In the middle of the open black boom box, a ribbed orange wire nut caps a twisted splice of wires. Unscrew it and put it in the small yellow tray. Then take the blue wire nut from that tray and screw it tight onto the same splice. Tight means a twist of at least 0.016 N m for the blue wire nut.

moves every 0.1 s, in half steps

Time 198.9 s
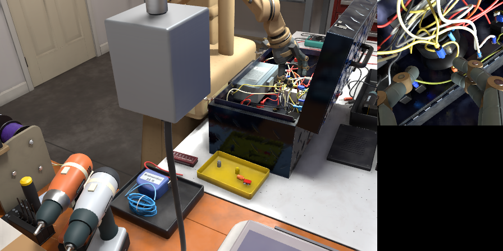C533 R572615488545589511572457554035t500470622i510520623m490519623e510537511

Rt500512500i500496500
Rt500504500i500498500m500499500
Rt500504499i500494499m500495499
Rt500503500i500499500m500499500
Rt500502500i500499500
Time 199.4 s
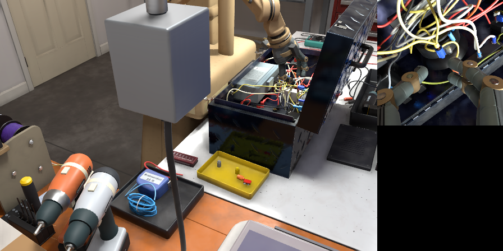C533 R572615488545589511572457554021t500480622i510515623m490515623e510537511

Rt500506499i500497499m500497499
Rt500501500i500501500m500501500
R498502501501500498500t500504499i500498499m500498499
R502512499509500493500t500501501i500502501m500502501
R508524498516500489500
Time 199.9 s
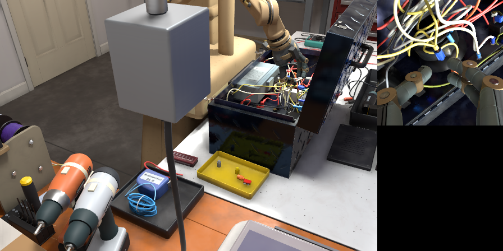C533 R573617488548587515571452552017t500484622i510515623m490515623e511538510

R510530497520500488500
R510528499521500488500i500501500
R509526502525500485500
R507524504528500482500
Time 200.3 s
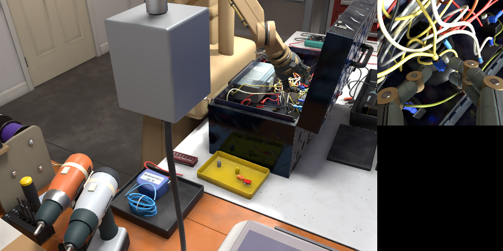C533 R576623489555579527566439544018t500484623i510516623m490516623e513546503

R504516501532500481500
R499506498532500481500
R495502497529500479500
R495502497529500479500
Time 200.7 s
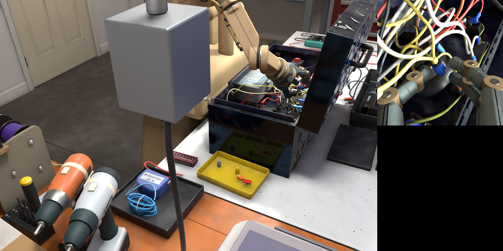C533 R577625489566559546555420525018t500484623i510516623m490516623e513555496

R495504497532500481500
R498504499530500481500
R498502499518500489500
hold
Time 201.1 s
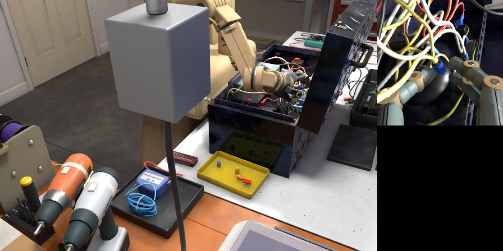C533 R577625489571544555546412510018t500484623i510516623m490516623e512565490

hold
hold
R496500501t500506500i500495500m500494500
R496500501499502498500
Rt500506500i500495500
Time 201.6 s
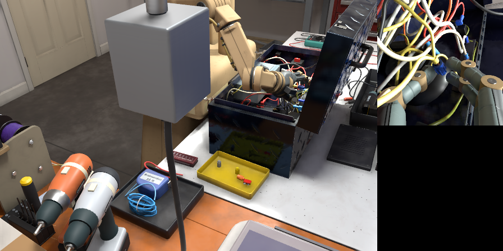C533 R577625489572544554546412510010t500488623i510513623m490512624e512565490

Rt500506500i500494500m500494500
Rt500506500i500495500m500494500
Rt500506500i500494500m500494500
Rt500501499i500500499m500494499
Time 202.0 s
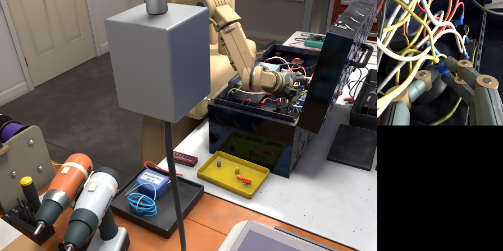C533 R577625489572544554546412510002t500492624i510510625m490507624e512565490

R498498501499500502500m500493499
R498496501488500508500m500493499
R499496502477500515500t500504498i500497499m500498499
R497496503472500518500t500507497i500494498m500498498
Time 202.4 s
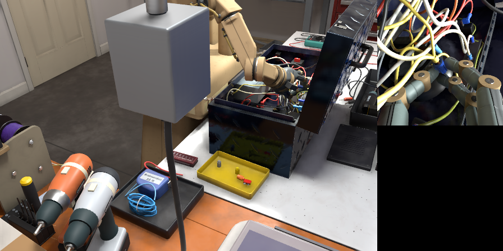C533 R577625489568555548552417520000t500492622i510511623m490501623e513560493

R497496503470500519500t500506498i500495499m500500499
R499494502470500519500
R499494502470500519500
R499496502470500519500
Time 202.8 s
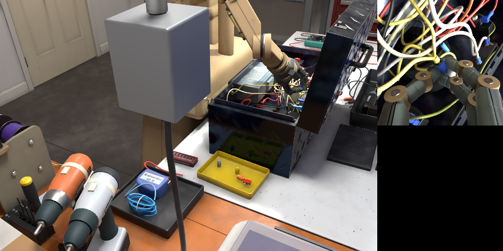C533 R577625489559574533563432538000t500494622i510511624m490502623e514550499

R499496502470500519500
R499496502470500519500
R499496502470500519500
R499496502470502519500
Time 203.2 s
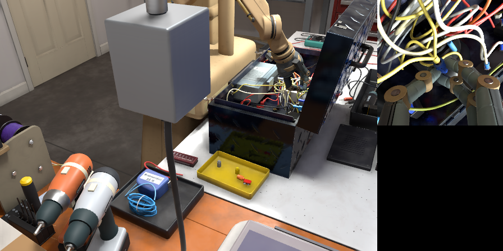C533 R577624489548587514572452551000t500494622i510511624m490502623e515544507

R499498502470502519500
R499498504470500519500
R499498504470500519500
R499498502472500518500
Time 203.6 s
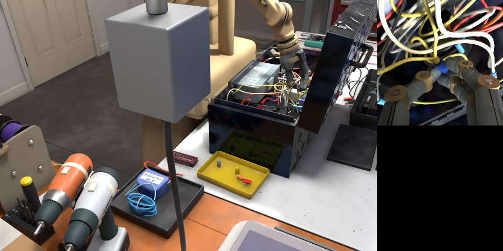C533 R577624490537593496576473559000t500494622i510511624m490502623e517541514

R499498502472500518500
R499498502469502517500
R499498504469502517500
R499498502470500519500
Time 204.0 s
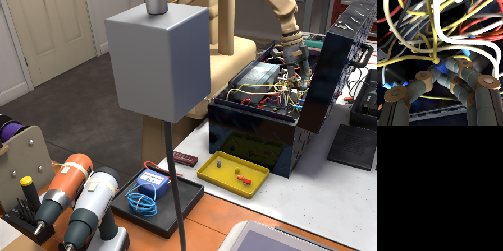C533 R577624490523593472579499562000t500494622i510511624m490502623e521542521

R498498501472500518500
R498500501482502511500
R498498501492502502500
hold
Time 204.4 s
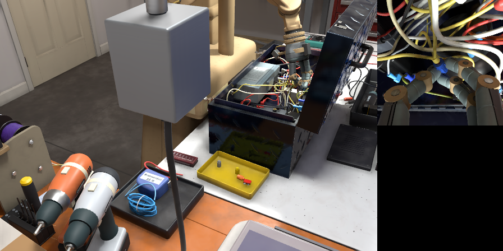C533 R577624490516591461579511561000t500494622i510511624m490502623e524544524

hold
R498500499t500503499i500496499
Rt500501500i500499500
Rt500499500i500501500m500501500
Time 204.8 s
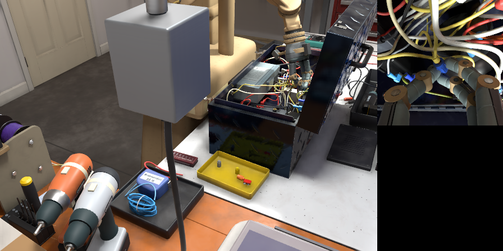C533 R577624490516591461579511561000t500493622i510512624m490502623e524544524

Rt500499500i500501500m500502500
Rt500498500i500502500m500503500
Rt500497500i500503500m500503500
Rt500494499i500505499m500508500
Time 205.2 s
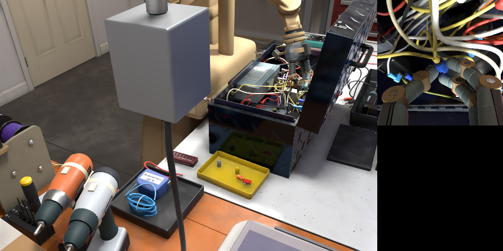C533 R577624490516591462579511561005t500491622i510514624m490505623e524544524

Rt500492499i500506499m500511500
Rt500493500i500503499
Ri500500499m500507501
R496500499504498499500
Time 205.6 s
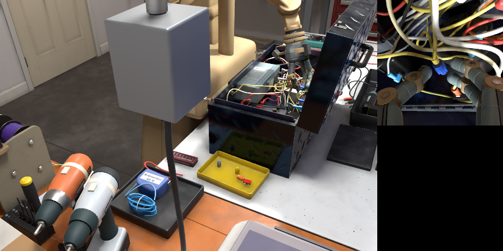C533 R577624490517591462579511561019t500483622i510517623m490515623e524544524

R494500500518498491500i500499500
R493500498534500480500
R494500493542500474500
R493500491544500471500
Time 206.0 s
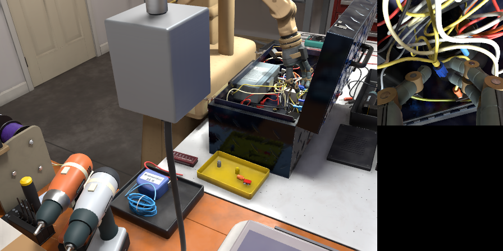C533 R577624490530594486578484561019t500483622i510517623m490516623e519541518

R494500493542500472500
R495500495542500474500
R497502497544498473500
R497502497544498471500
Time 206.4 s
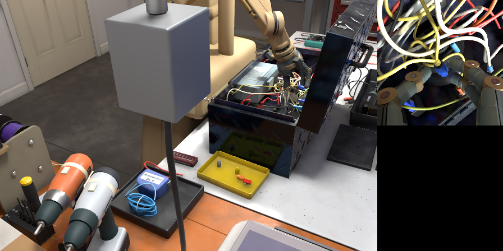C533 R576625490548586516571451550019t500483622i510516623m490516623e515543509

R496502495544498471500
R496502495542498472500
R497502497542500472500
R496504499542500472500
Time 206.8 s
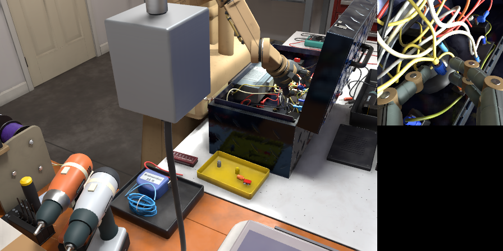C533 R577625489564565541558424529019t500483622i510516623m490516623e514552498

R495504497542500472500
R495504497540500474500
R496502499525500485500
hold
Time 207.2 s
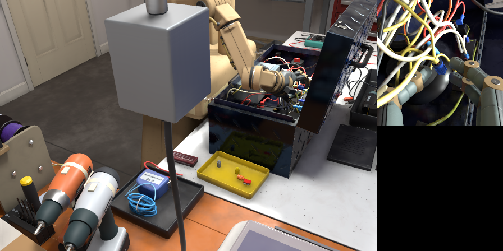C533 R576625489572544554546412510019t500483622i510516623m490516623e512564491

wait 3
R498500501
hold
R498500501
hold
hold
R498498501t500503500i500497500m500497500
R498498501499500498500t500505500i500495500m500495500
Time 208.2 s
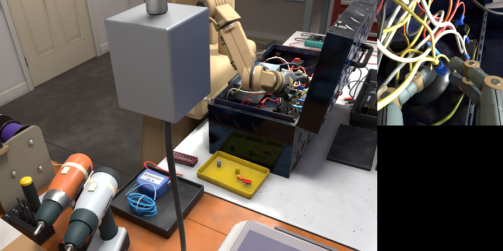C533 R577625489572544554546412510019t500483622i510516623m490515623e512564491

Rt500505500m500494500
Rt500505500i500495500m500494500
Rt500505500i500495500m500494500
Rt500505500i500495500m500494500
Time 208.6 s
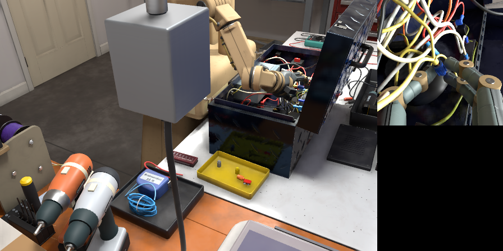C533 R577625489572544554546412511007t500489622i510511623m490509624e512564491

Rt500505500i500495500m500494500
R498498499498500501500t500500499i500499500m500494500
R498498501488500508500t500500499i500500499m500493499
R499496502477500515500t500503499i500497499m500497499
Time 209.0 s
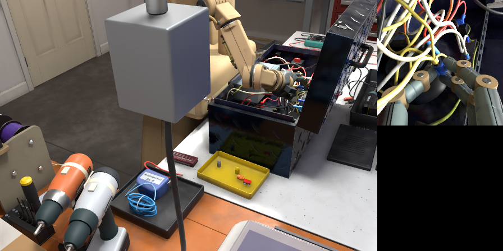C533 R577625489571548552548413514002t500490622i510509624m490504624e513562492

R499494502472500518500t500508498i500494498m500496498
R499494502470500519500t500509497i500493498m500497497
R499496502470500519500
R499496502470502519500t500506498m500498499
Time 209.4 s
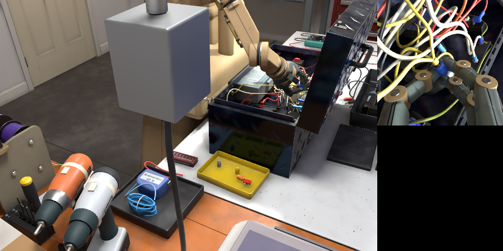C533 R577625489563567539559426532000t500494622i510509624m490501622e514552498

R497496503470502519500t500504498i500495498
R497496503470500519500
R499496502470500519500m500498499
R499496502470500519500
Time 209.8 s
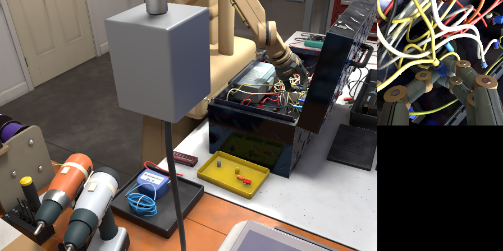C533 R577625490553582521569444547000t500494622i510508624m490501623e515545505

R499496502470500519500
R499498502472500518500
R499498502472502518500
R499498502470502519500
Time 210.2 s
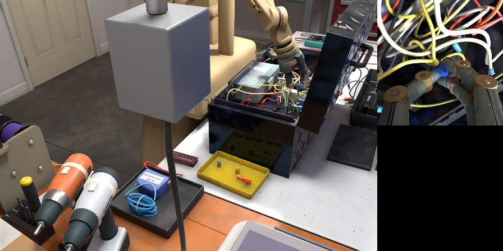C533 R577624490541591501575466557000t500494622i510508623m490501622e516541513

R499496504470500519500
R499498504470500519500
R499500502470502519500t500503499i500496499m500499500
R499500502470502519500
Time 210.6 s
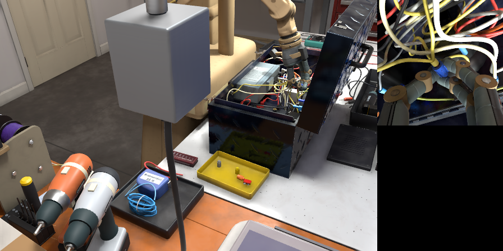C533 R577624490528594480578490561000t500494622i510508623m490501622e520541519

R499498502470502519500
R499498502471502516500
R500498500482500509500i500498499
hold
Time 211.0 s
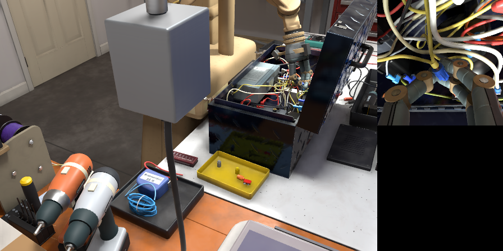C533 R578624491517591462579511561000t500495621i510505623m490502623e524544524

hold
R496500499500500500500
hold
Rt500501500i500501500m500500499
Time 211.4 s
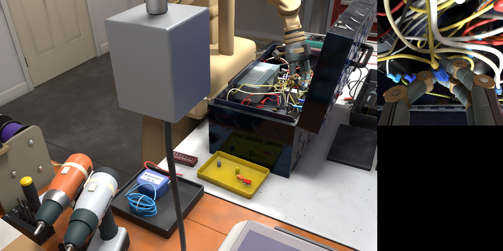C533 R577624490517591461579511561000t500495621i510505622m490502623e524544524

Rt500495500i500505500m500506500
Rt500489501i500511501m500513501
Rt500487501i500512501m500515501
hold
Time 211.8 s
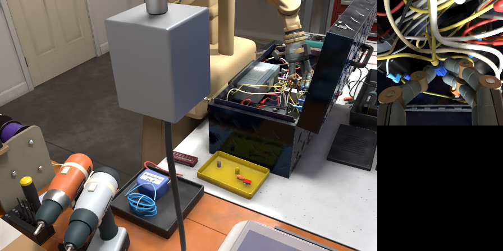C533 R577624490517591461579511561012t500486622i510513623m490511623e524544524

hold
hold
Rm500502500
R496498499507500496500m500502500
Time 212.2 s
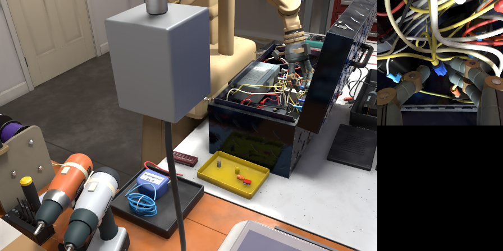C533 R577624490517591461579511561022t500481623i510518623m490517623e524544524

R495498497520500488500
R495498495527500484500m500502500
R495498495530500481500m500501500
R495500497530498481500
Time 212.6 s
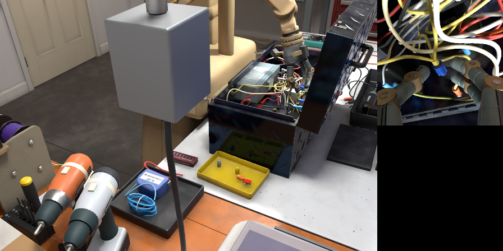C533 R577624490527594478579492561023t500481623i510518623m490518623e520541519

R495500495530498481500
R495500495530500481500
R495500497530500481500
R495500497529500479500m500499500
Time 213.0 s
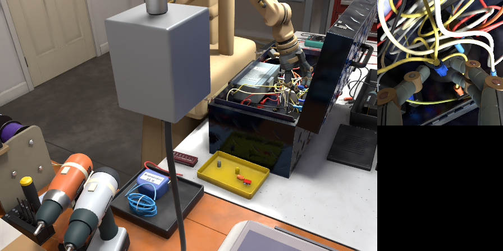C533 R577624490539592499576468557023t500481623i510518623m490519623e517541513

R496500495531500479500
R496500495532498481500
R497502497530498481500
R497502497529500479500m500499500
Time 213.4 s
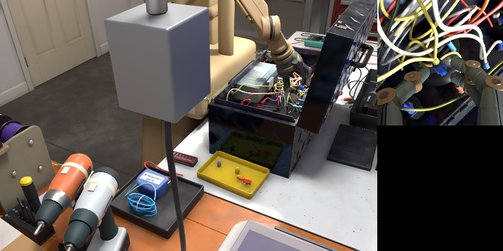C533 R577624489550584518570448548023t500481623i510518623m490518623e515545506

R495502497529500479500m500500499
R497502497530498481500
R497502497530498481500
R496502499530500481500
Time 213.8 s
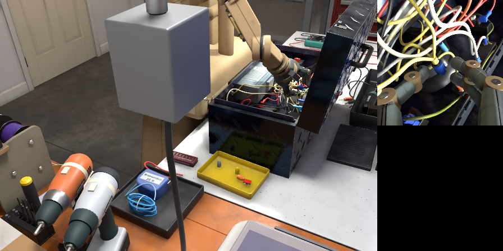C533 R577625489563568538560427533022t500481623i510518623m490517623e514552498

R496502499530500481500m500500501
R496504499529500479500
R495504497528500480500
R495502497523500485500
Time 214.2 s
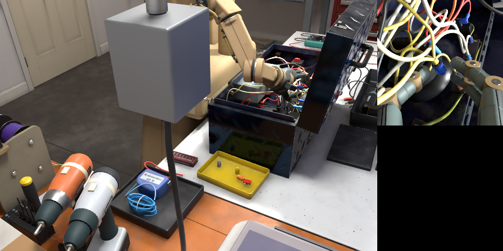C533 R577625489571548551548414515023t500481623i510518623m490518623e512562492

hold
hold
hold
Rt500506500i500494500m500494500
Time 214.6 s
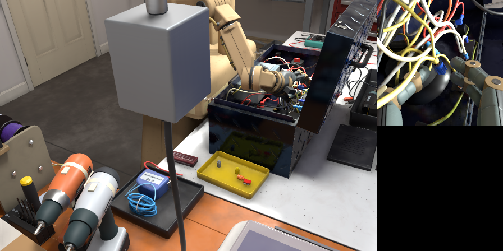C533 R576625489572544554546412510022t500481623i510518623m490518623e512564491

R498500501500502500500
Rt500506500m500494500
Rt500506500i500494500m500494500
Rt500506500i500494500m500494500
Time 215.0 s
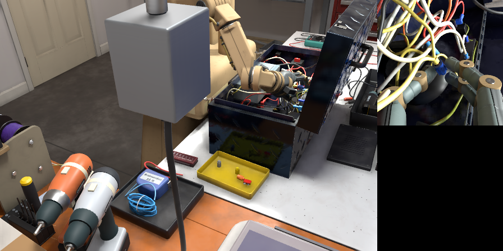C533 R577625489573544553546412510010t500488623i510512624m490511624e512564491

Rt500506500i500494500m500494500
Rt500506499i500494499m500494499
R498498501498500501500t500501499i500499499m500494499
R498498501488500508500m500494499
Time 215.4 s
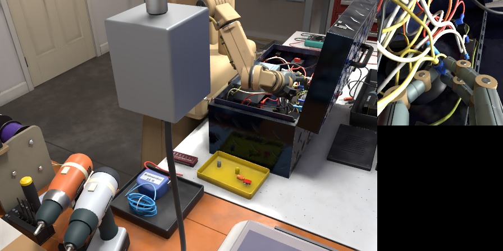C533 R577625489572545552547412511003t500491623i510509624m490505624e512564491

R499496502477500515500m500494500
R499494502472500518500m500494499
R499494502470500519500t500505499i500496499m500498499
R499496502470500519500t500508497i500493498m500497498
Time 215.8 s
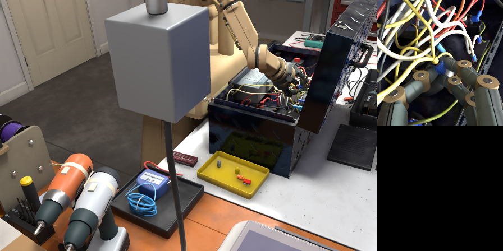C533 R577625489565565540558424529000t500491623i510510624m490501623e513554496

R499496502470502519500m500498498
R499496502470502519500
R497496503470500519500t500504498i500495498m500500499
R497496503471500521500
